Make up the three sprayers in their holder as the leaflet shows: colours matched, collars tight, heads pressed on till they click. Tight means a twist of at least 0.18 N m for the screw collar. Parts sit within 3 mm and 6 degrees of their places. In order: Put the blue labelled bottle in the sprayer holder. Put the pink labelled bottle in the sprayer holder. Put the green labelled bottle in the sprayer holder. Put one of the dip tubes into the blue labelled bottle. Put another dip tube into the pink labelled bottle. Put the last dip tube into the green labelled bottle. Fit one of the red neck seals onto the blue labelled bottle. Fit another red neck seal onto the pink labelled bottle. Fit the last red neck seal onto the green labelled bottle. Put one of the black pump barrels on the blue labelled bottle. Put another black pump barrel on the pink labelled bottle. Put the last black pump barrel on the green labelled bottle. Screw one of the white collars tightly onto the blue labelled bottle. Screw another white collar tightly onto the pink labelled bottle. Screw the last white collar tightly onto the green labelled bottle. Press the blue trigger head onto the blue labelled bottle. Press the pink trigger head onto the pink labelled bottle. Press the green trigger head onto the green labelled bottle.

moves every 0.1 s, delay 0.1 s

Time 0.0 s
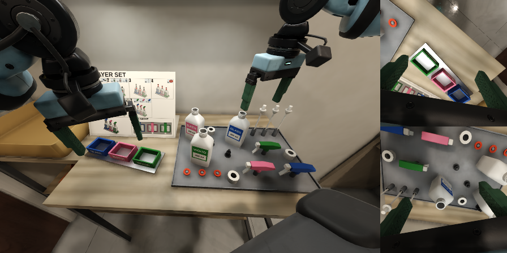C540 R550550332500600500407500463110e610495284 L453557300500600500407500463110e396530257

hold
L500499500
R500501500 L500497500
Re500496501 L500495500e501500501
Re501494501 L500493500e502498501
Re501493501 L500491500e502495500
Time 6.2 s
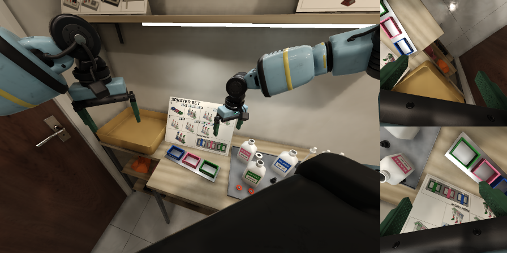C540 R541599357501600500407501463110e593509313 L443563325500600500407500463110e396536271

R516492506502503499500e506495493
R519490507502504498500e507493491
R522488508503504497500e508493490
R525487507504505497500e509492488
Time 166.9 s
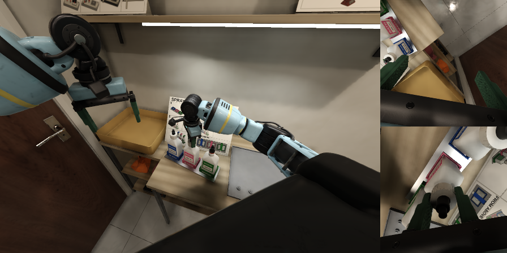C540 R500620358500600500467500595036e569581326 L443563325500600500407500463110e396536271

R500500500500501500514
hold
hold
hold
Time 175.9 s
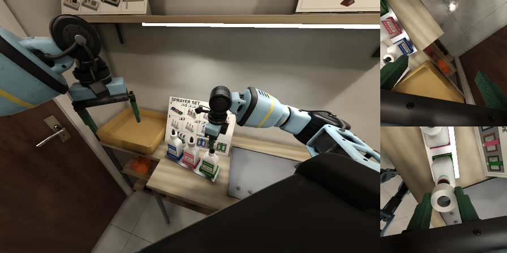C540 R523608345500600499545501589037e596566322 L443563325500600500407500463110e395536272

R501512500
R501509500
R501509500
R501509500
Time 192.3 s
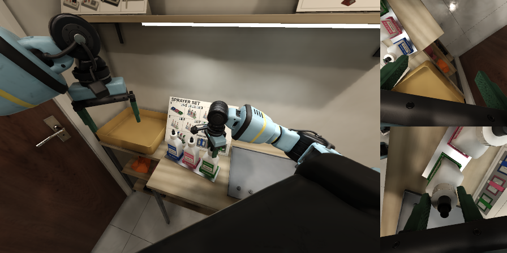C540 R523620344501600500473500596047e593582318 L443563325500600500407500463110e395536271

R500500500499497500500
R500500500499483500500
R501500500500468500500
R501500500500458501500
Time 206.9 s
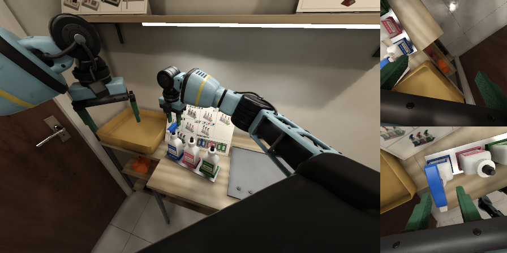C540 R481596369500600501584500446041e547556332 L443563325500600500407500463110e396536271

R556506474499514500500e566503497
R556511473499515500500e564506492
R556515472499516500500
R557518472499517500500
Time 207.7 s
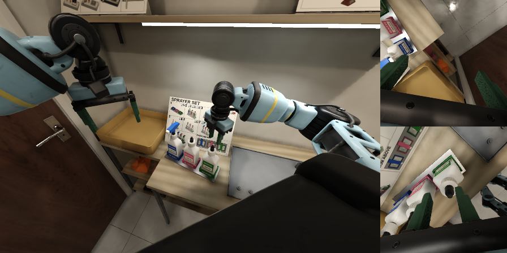C540 R528605347500600501553501415038e601561321 L443563325500600500407500463110e395536271

R553520474499517499500
R552521476499517499500
R553522476499516500500
R554522474499516500500
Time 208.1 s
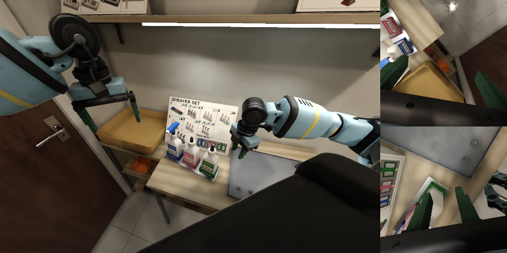C540 R555615334500600500527500404038e626556297 L443563325500600500407500463110e395536271

R554521472500516500500
R554519471500516500500
R554517471500516500500
R555517472500516500500
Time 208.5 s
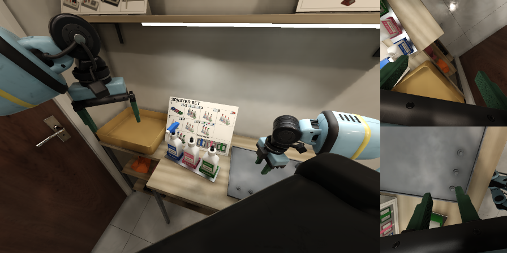C540 R576623323500600500506500400038e636547280 L443563325500600500407500463110e395536271

R555517473500516500500e507472455
R554517474500515500500e503478461
R553517475500513500500e500481467
R551517475499511500500e498483474
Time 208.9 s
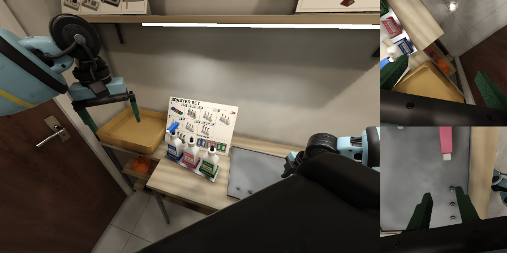C540 R600631312500600501482501402038e639534260 L443563325500600500407500463110e395536272

R539513481500507500500e498489482
R527508487500503499500
R514504494
R505502498
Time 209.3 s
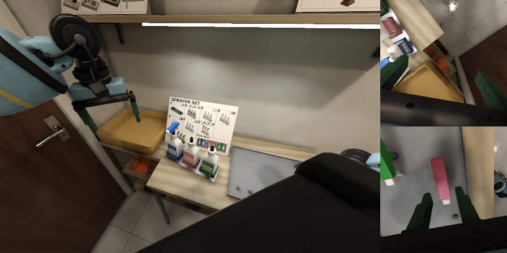C540 R617637303500600500471500404038e639529251 L443563325500600500407500463110e395536272

hold
hold
R499507501500501500500
R498515502
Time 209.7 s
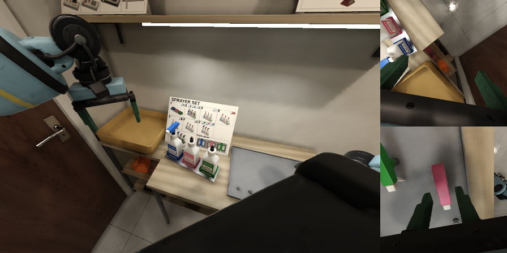C540 R619637303500600500470500404038e639528251 L443563325500600500407500463110e395536271

R499521502500501500500
R499522502
R500518501
R500512500500500500462
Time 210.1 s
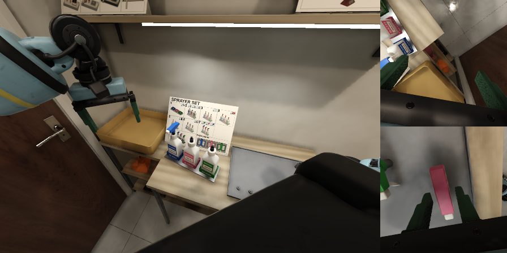C540 R618646303500600500469500405038e639532257 L443563325500600500407500463110e395536271

hold
hold
R499500500
R499499500
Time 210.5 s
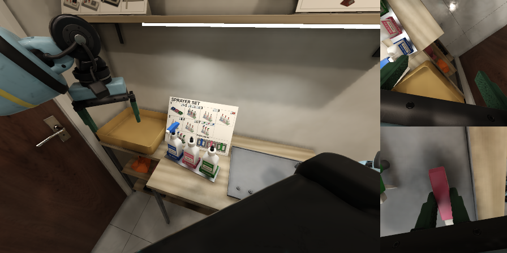C540 R618648303500600500469500405021e640534259 L443563325500600500407500463110e395536272

R500490501
R498478503500499500500e500492486
R489466507500496500500e499490484
R477459511500492500500e498491488
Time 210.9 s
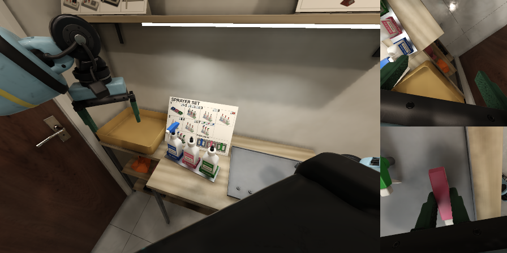C540 R617642304500600500470500404021e639532256 L443563325500600500407500463110e395536271

R463460516500488500500e499498500
R452464520500484500500e501507514
R448470521499481500500e502514525
R447474520499480500500e500520534
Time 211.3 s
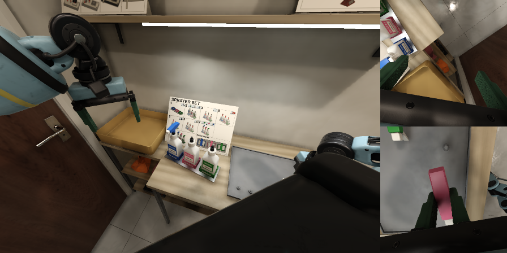C540 R600625312501600500490501400021e639531256 L443563325500600500407500463110e395536272

R444476519500480501500e497525540
R444476518500481501500
R445477521500481500500
R446479524500481500500
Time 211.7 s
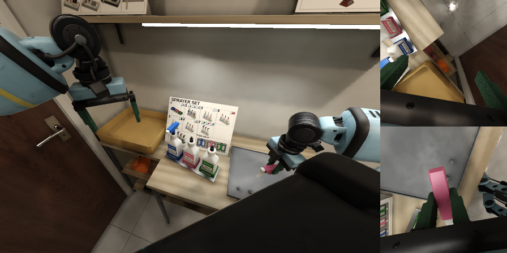C540 R576614320500600500520500402021e638542273 L443563326500600500407500463110e395536272

R445482527500480500500
R443484527500480500500
R443486527500481500500
R444486528500481500500e449519552
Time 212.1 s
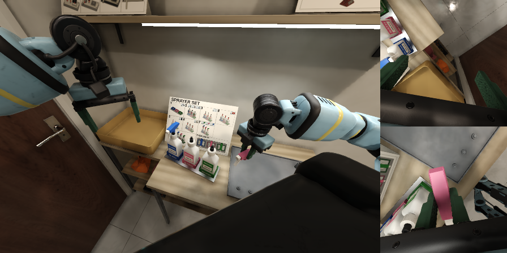C540 R551606332500600500549500413021e625557299 L443563325500600500407500463110e395536272

R444487527501481501500
R444488526501481501500
R444490528500480500500e444501534
R446494531500481500500e446491529
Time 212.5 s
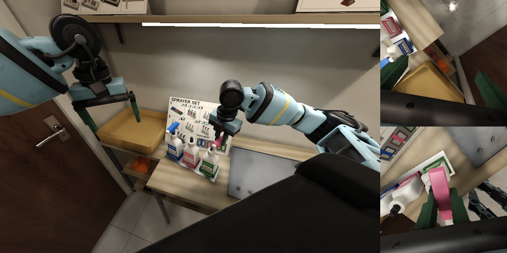C540 R524600345500600499575499433021e595563323 L443563325500600500407500463110e395536271

R446496532501484500500e446490523
R449498530501487501500
R462503522501492501500
R479509512501497500500
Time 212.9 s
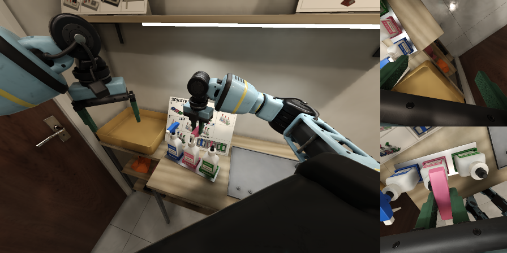C540 R504598357500600499586499449021e577560330 L443563325500600500407500463110e396536271

R492507505
R498503502
R500501500500500501500
hold
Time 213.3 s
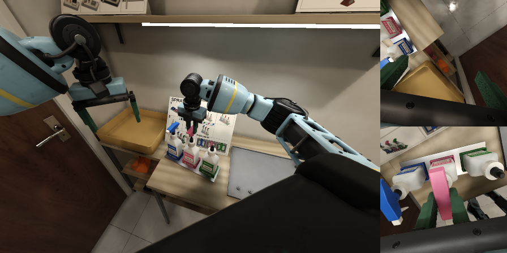C540 R500601359500600500587500450021e571561332 L443563325500600500407500463110e395536271

hold
R500503500
R500505500
R500506500
